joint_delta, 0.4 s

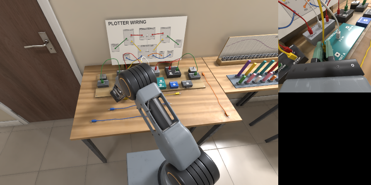R joints -28 56 95 -99 71 -29, 608 89 64, 68 -70 -21, -71 -70 0, 11. Torso joints 471. Base. Head -7 52. Camera 12 157 693, 62 -7 -78, -11 -99 0

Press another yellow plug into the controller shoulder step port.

R499498499505503498513 B500500500
